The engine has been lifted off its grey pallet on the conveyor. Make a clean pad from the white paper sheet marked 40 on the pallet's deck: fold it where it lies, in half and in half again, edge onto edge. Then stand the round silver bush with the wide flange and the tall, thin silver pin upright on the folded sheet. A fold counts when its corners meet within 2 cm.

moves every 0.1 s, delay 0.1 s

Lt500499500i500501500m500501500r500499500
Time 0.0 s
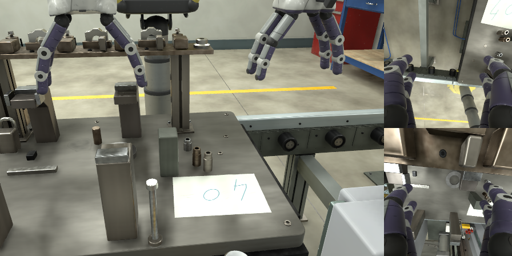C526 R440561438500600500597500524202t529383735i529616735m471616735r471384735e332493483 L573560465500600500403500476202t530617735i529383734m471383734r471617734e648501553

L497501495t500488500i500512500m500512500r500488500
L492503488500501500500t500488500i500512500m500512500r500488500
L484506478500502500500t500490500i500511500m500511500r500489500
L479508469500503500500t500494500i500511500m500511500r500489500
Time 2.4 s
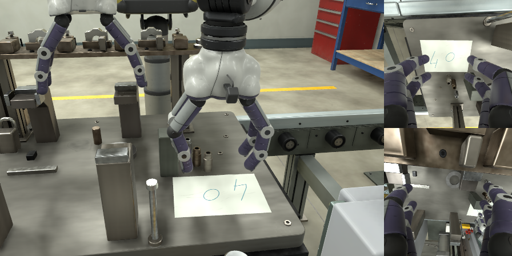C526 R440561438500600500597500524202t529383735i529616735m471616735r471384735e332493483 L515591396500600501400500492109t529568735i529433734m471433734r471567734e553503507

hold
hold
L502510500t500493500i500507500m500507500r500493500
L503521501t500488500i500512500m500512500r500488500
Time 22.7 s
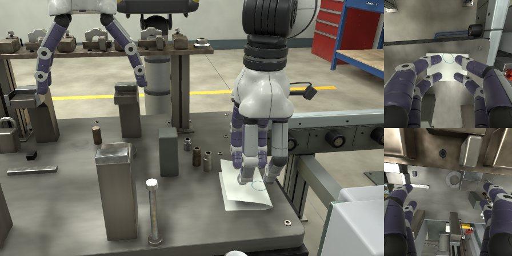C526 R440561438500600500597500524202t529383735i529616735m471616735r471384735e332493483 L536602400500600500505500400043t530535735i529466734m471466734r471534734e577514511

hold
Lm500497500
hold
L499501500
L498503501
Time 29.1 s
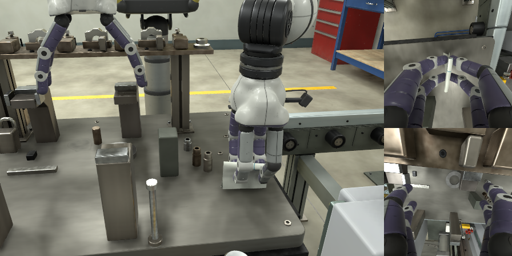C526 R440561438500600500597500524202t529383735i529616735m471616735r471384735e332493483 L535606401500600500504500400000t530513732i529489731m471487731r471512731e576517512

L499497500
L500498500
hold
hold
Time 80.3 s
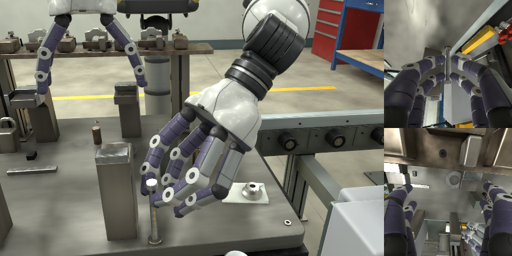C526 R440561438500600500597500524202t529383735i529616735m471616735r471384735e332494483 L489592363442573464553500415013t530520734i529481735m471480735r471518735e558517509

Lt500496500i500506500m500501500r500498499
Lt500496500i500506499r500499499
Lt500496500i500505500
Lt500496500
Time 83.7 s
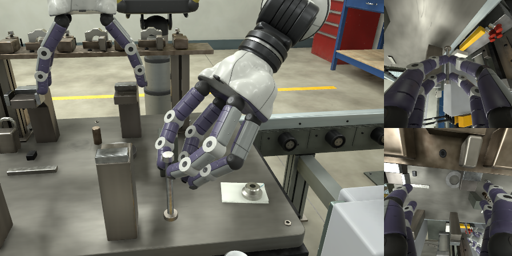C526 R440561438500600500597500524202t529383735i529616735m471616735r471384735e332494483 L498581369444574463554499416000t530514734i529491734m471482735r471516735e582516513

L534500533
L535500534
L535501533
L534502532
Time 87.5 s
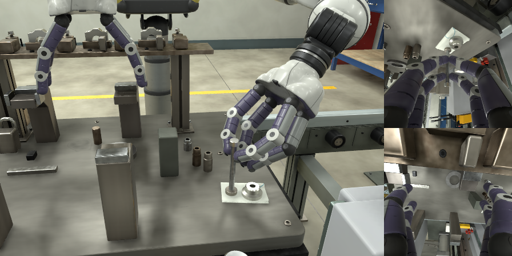C526 R440561438500600500597500524202t529383735i529616735m471616735r471384735e332494483 L530593400443573464553500415000t530514734i529491734m471482735r471516735e626525538

Lt500509500i500490500m500495499r500506499
Lt500520501i500476501m500485500r500517500
Lt500522501i500473501m500481500r500521500
hold
hold
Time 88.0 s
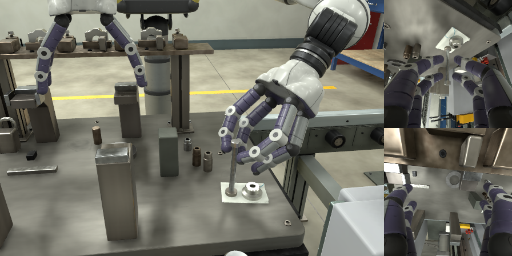C526 R440561438500600500597500524202t529383735i529616735m471616735r471384735e332494483 L530593400442573464553500415036t530532735i529471735m471469734r471530735e626525538

Lm500498500
hold
hold
hold
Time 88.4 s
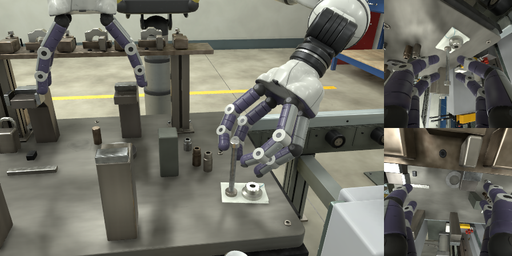C526 R440561438500600500597500524202t529383735i529616735m471616735r471384735e332494483 L530593400442573464553500415050t530538735i529462735m471462734r471538735e626525538

hold
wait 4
L500499500
hold
hold
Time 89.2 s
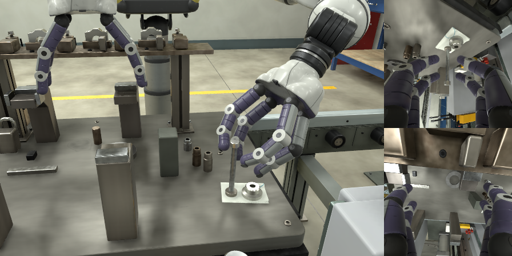C526 R440561438500600500597500524202t529383735i529616735m471616735r471384735e332494483 L530593400442573464553500415050t530538735i529462735m471462734r471538735e626525538

hold
L506497504
L513494508
L518490511
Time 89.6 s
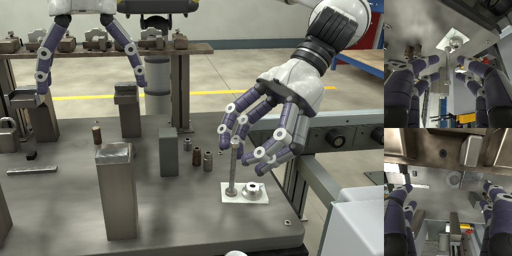C526 R439561438500600500597500524202t529383735i529616735m471616735r471384735e332494483 L532592401443573464554500416050t530538735i529462735m471462734r471538735e627525539

L517489511
L517486511
L517481511
L517471511
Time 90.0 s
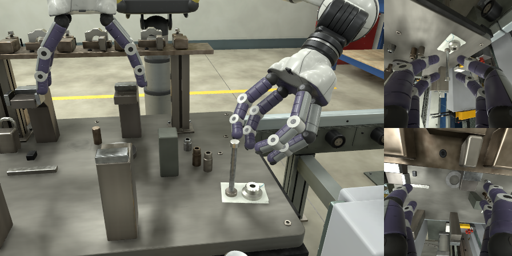C526 R440561438500600500597500524202t529383735i529616735m471616735r471384735e332494483 L539587405443573463554499416050t530538735i529462735m471462734r471538735e634523544

L518464510
L517462510
L517465510
L513473509
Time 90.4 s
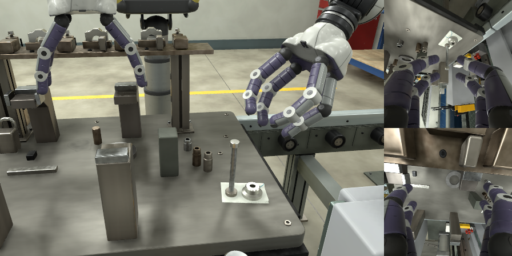C526 R440561438500600500597500524202t529383735i529616735m471616735r471384735e332494483 L546573410443573463554499416050t530538735i529462735m471462734r471538735e641517549

L509479506
L504489503
hold
hold
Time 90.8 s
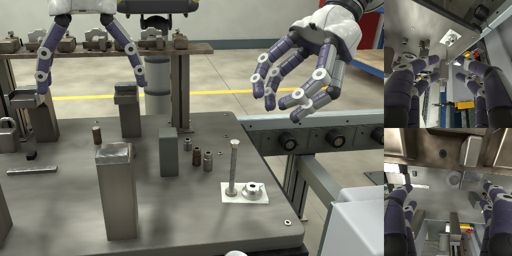C526 R440561438500600500597500524202t529383735i529616735m471616735r471384735e332494483 L550565412443573463554500416050t530538735i529462735m471462734r471538735e644513551

hold
hold
hold
hold
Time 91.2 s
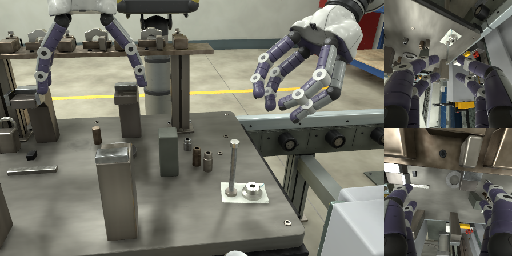C526 R440561438500600500597500524202t529383735i529616735m471616735r471384735e332494483 L550566412442573464553500415050t530538735i529462735m471462734r471538735e644513551

hold
hold
hold
hold
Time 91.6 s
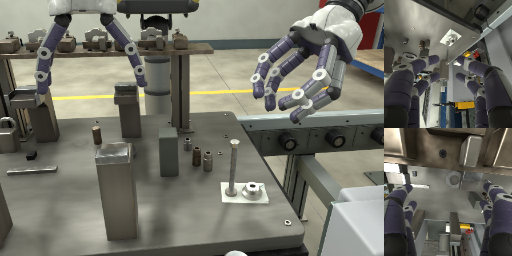C526 R440561438500600500597500524202t529383735i529616735m471616735r471384735e332494483 L550566412442573464553500415050t530538735i529462735m471462734r471538735e644513551

done
